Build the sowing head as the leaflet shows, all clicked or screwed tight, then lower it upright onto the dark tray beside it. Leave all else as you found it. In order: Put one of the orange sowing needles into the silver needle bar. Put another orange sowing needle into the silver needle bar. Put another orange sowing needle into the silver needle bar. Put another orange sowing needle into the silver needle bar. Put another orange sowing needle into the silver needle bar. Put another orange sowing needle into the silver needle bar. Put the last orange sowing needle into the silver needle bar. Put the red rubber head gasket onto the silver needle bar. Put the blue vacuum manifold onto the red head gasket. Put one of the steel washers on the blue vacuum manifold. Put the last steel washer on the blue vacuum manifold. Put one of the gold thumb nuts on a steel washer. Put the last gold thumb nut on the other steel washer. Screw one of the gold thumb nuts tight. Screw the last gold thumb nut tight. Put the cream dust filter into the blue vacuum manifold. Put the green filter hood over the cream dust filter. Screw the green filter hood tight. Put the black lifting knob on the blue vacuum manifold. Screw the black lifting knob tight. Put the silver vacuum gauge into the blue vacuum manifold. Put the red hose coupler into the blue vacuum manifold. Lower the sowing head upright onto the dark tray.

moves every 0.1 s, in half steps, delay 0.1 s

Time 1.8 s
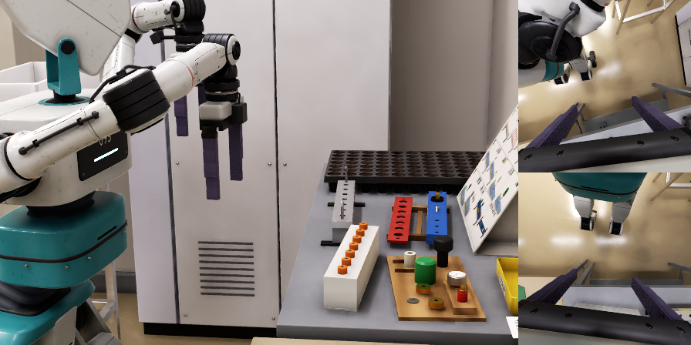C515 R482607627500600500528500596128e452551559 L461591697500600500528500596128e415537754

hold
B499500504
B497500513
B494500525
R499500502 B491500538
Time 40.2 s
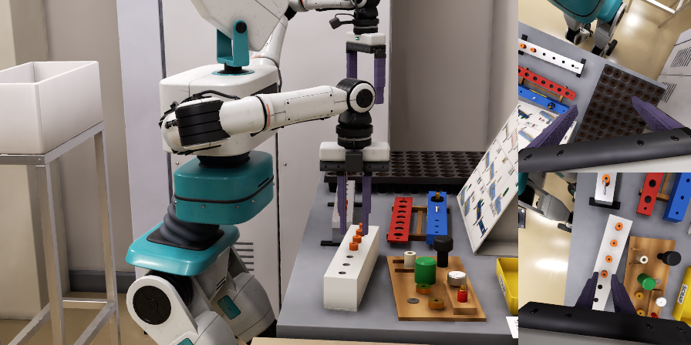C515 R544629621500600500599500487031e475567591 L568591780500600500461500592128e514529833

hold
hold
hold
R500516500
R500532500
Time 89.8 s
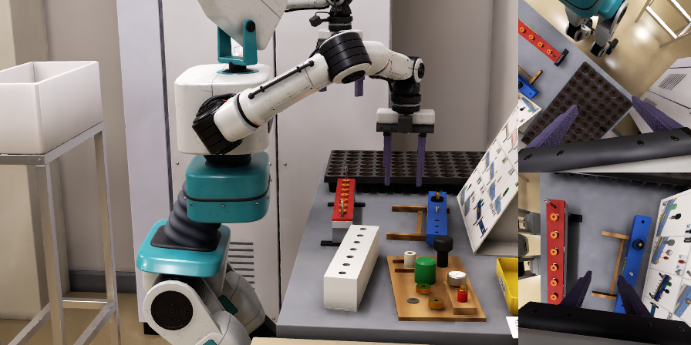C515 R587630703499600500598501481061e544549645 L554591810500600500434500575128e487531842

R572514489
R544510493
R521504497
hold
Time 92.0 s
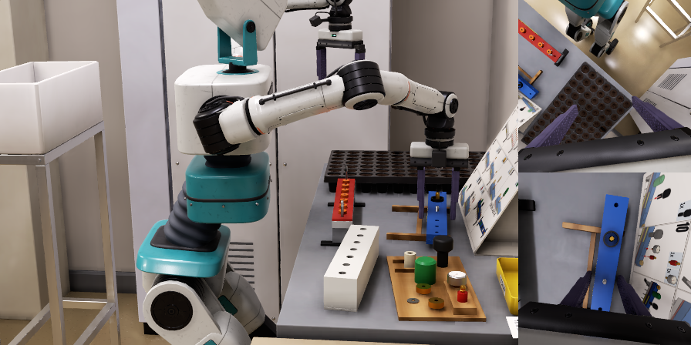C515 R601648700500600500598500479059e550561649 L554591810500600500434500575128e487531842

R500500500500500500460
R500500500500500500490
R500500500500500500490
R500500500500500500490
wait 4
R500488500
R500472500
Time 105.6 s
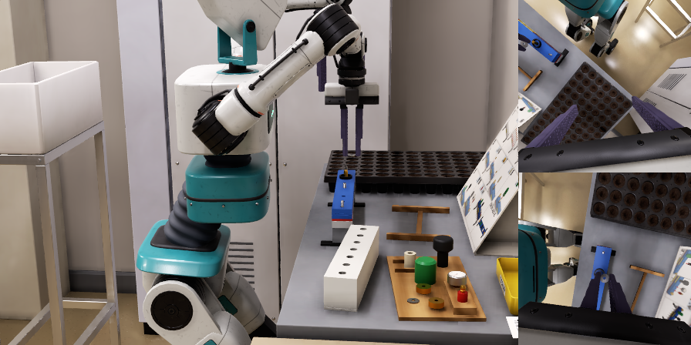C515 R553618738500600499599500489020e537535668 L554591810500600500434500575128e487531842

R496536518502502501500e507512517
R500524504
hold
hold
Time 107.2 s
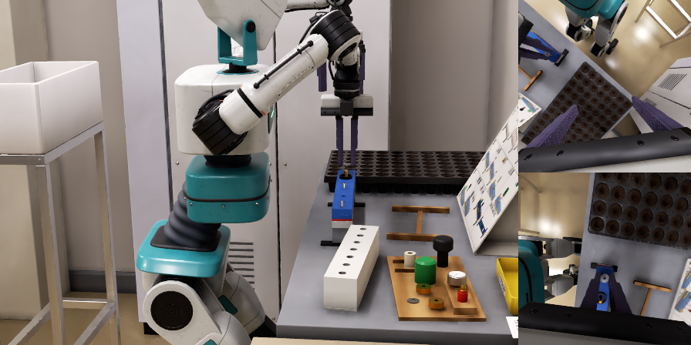C515 R553627747501600500599499487020e539539676 L554591810500600500434500575128e487531842

R500520500
R501516498
R501508498
hold
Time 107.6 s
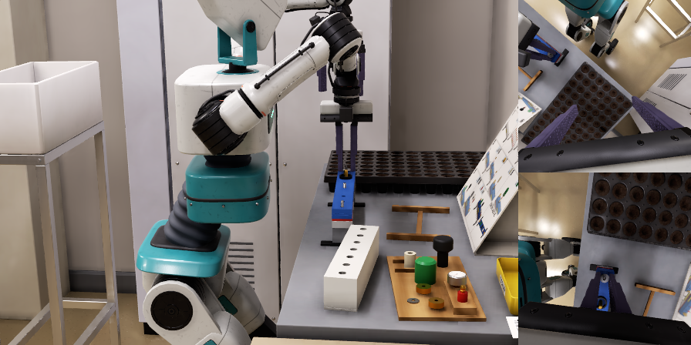C515 R553630747501600500599499487020e540540676 L554591810500600500434500575128e487531842

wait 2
R502500501500500500512
R500500500
R499494497
R497488496500500500481
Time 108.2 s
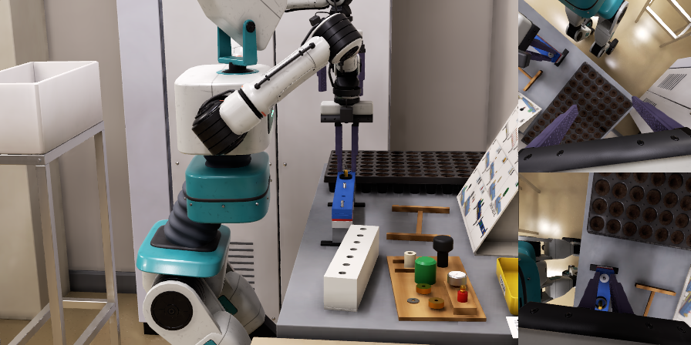C515 R553630746500600500599500487032e540540676 L554591810500600500434500575128e487531842

hold
R498498499
hold
hold
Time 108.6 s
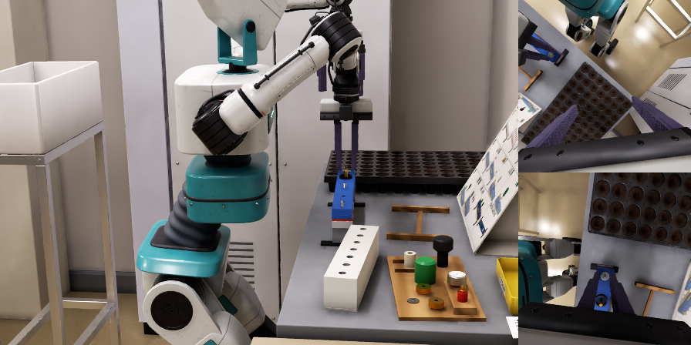C515 R552629746500600500599500487013e540539675 L554591810500600500434500575128e487531842

hold
hold
R500506500
R500512500
R503510499
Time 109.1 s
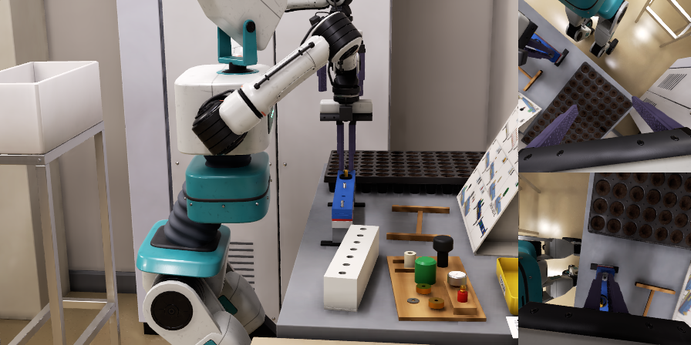C515 R552630746500600500599500487013e540540675 L554591810500600500434500575128e487531842

R506504501
R507504504
R505504507
R498504504
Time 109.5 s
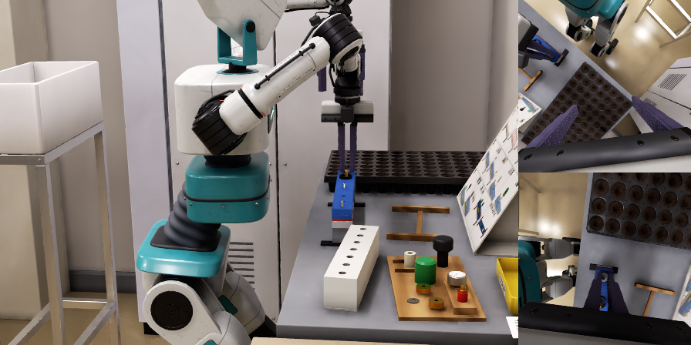C515 R553630747500600500599500487013e540540676 L554591810500600500434500575128e487531842

R493502496
R492498494
R496488496
R500474500
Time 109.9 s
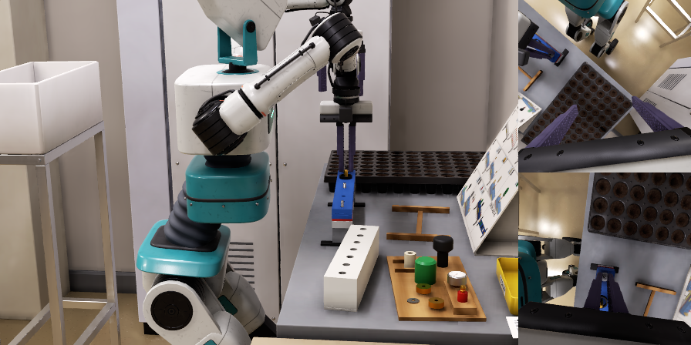C515 R552629746500600500599500487013e540539675 L554591810500600500434500575128e487531842

R501460498
R502442483
R503434459499500502519
R506456425499498502500e485476428
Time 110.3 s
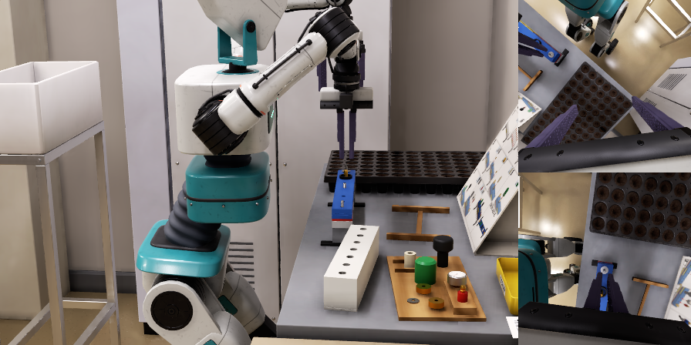C515 R553618742500600500599500487013e537535669 L554591810500600500434500575128e487531842

R510488395500496500500
R510508377500496500500
R512516369499496502500
R512516369497496501500e472518386
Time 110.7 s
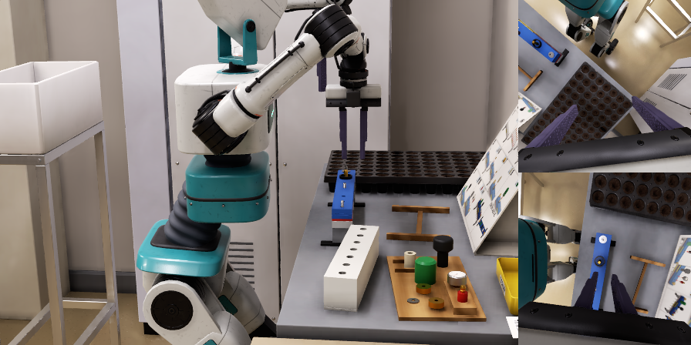C515 R555617716500600501599500490032e534535645 L554591810500600500434500575128e487531843

R510516369497496501500e461520391
R510516369497496501500e455528393
R512518368497496501500e451536397
R512518368497496501500e445542403
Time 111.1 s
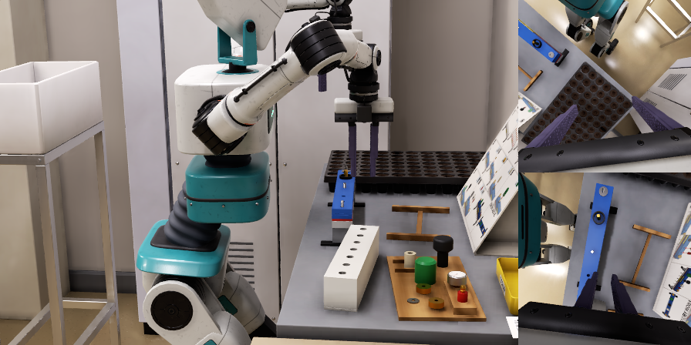C515 R558621687500600501600500493032e524542620 L554591810500600500434500575128e487531843

R512518369498496499500e439546411
R512516369498496499500e435550420
R512516368497496501500e436552432
R513516366497496501500e436552444
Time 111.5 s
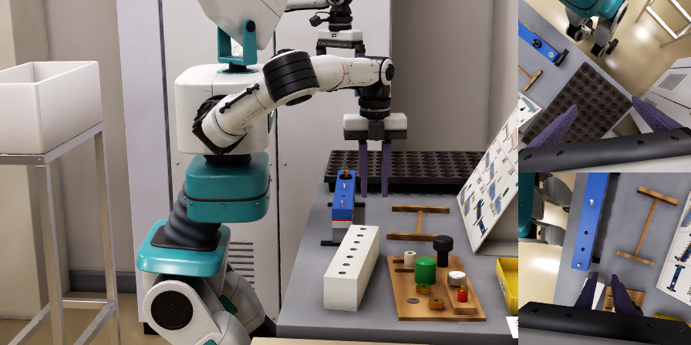C515 R560625659500600501600500496032e510553602 L554591810500600500434500575128e487531843

R513516366497496501500e439552452
R512516368497496501500e445550462
R513518366496496500500e452544471
R513518366496496498500e458548477
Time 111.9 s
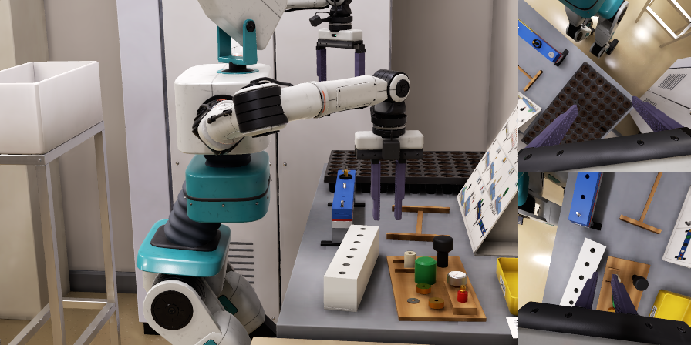C515 R563628630500600501600500500032e497564593 L554591810500600500434500575128e487531843

R513516366498496499500e470546483
R513516366497496501500e479530489
R512518369496496500500e489518495
R510532386496496500500e495510497
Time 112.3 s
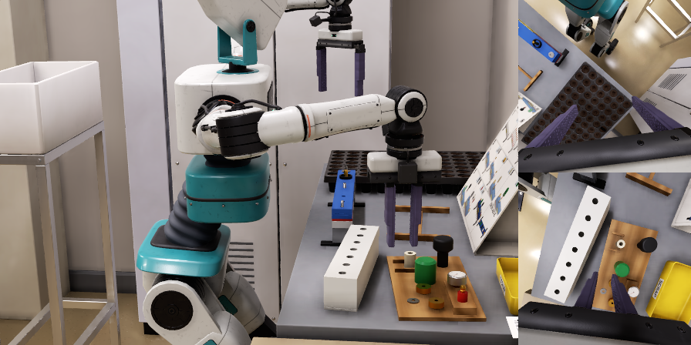C515 R565632602500600501600500503032e491572590 L554591810500600500434500575128e487531843

R509546411e501512498
R506546447e501514498
R504540478e501516498
R504522493
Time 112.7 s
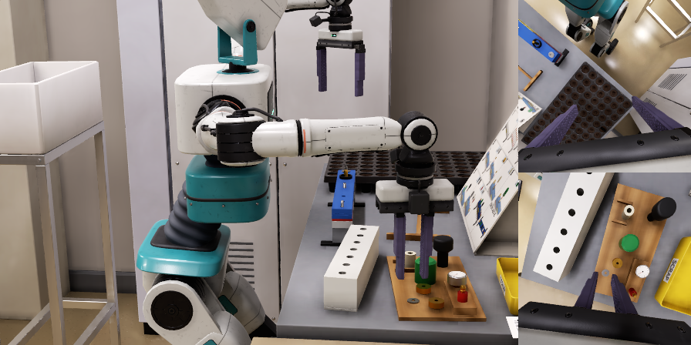C515 R566642589500600501600500504032e491575589 L554591810500600500434500575128e487531842

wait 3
R500500500
hold
hold
R500508500
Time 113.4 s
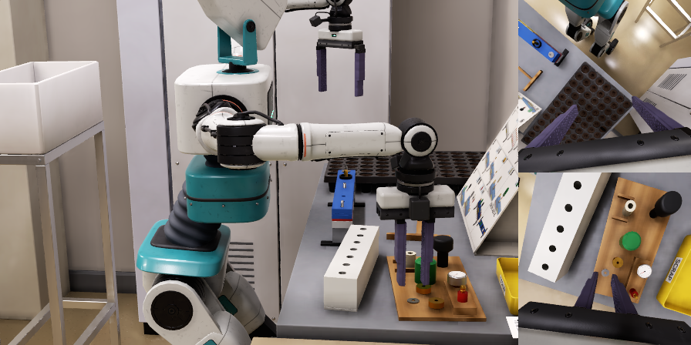C515 R567642589500600500600500504032e491575589 L554591810500600500434500575128e487531842

R502520501
R502532501
R502538501
R499532502
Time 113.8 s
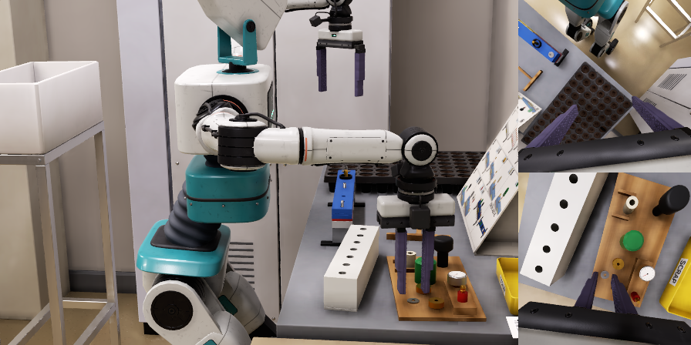C515 R567649589500600500600500504032e492576589 L554591810500600500434500575128e487531842

R499522502
R500510500
hold
R500502500500500500469
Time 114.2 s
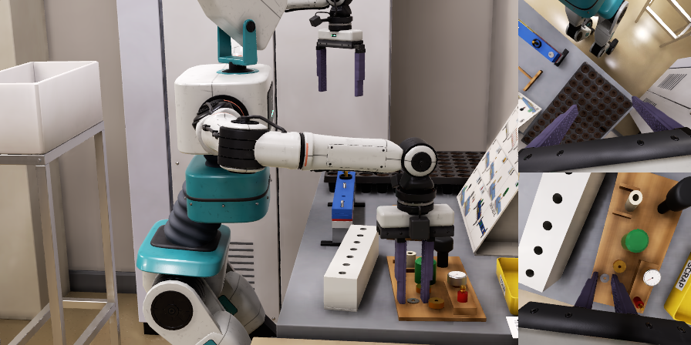C515 R567651589500600500600500504032e492577589 L554591810500600500434500575128e487531842

hold
hold
hold
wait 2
R500486500
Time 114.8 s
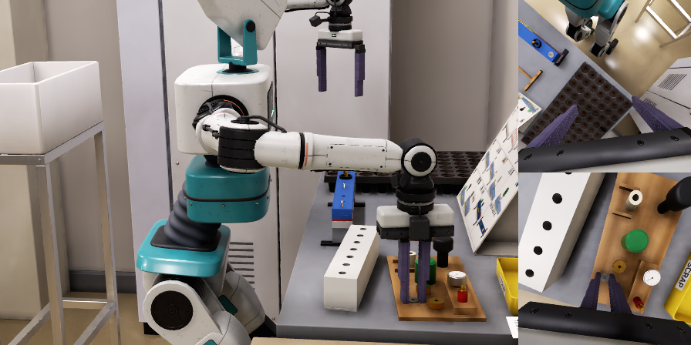C515 R567651589500600500600500504020e492577589 L554591810500600500434500575128e487531842

R500468500
R498440508
R495420520
R485428548500502500500
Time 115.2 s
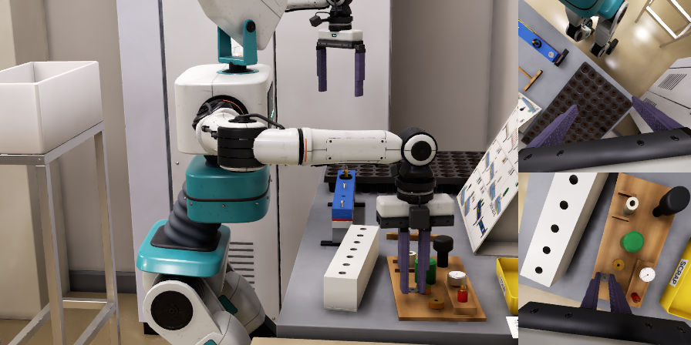C515 R566642591500600500600500504020e491576589 L554591810500600500434500575128e487531842

R474450579502506501500
R466470599502506501500
R464480612501506503500e497490501
R462486615501508503500e504486502
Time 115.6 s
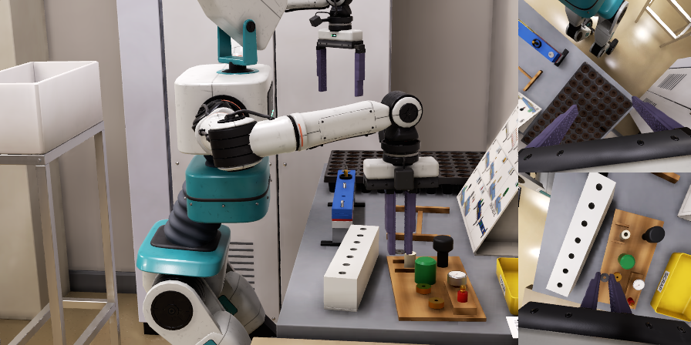C515 R561632608501600500600499500020e489575589 L554591810500600500434500575128e487531842

R463486618502508501500e512484504
R463486618502508501500e521478506
R463486618504508502500e530468511
R462486617504506502500e538460517
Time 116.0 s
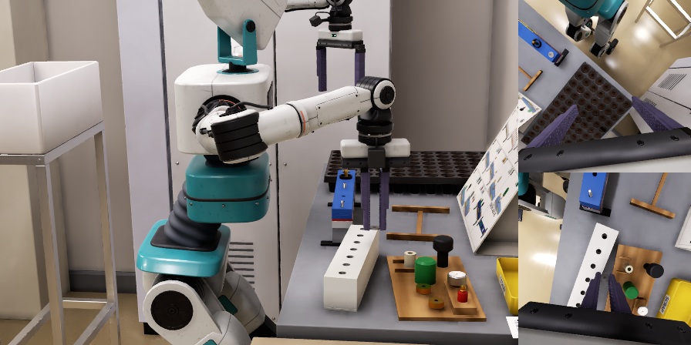C515 R553628634501600499600499494020e493570591 L554591810500600500434500575128e487531842

R462486615502506501500
R465488610502508501500
R469490598504506502500
R477492573504504502500
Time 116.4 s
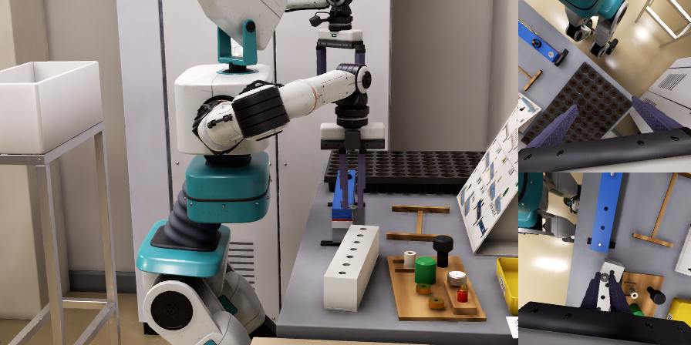C515 R545625658501600498599499489020e504559597 L554591810500600500434500575128e487531842

R486496547
R493498523
hold
hold
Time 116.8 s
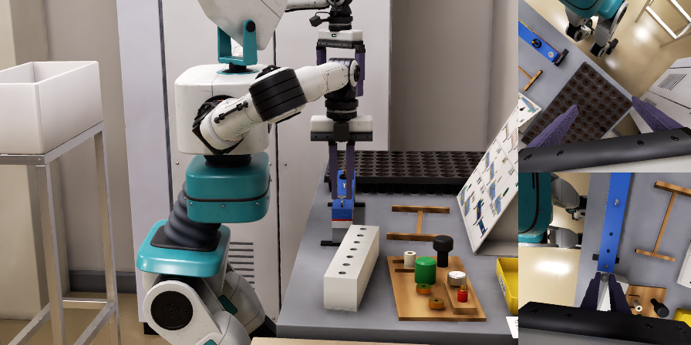C515 R542624666500600500599500488020e508557599 L554591810500600500434500575128e487531842

hold
hold
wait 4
R502502510e505488507
R504506520
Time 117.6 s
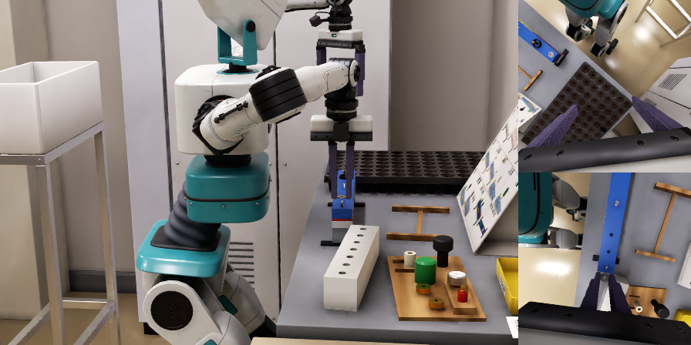C515 R542624667500600500599500488020e508556600 L554591810500600500434500575128e487531842

R504510522
R504516520
R502518510
R501518503
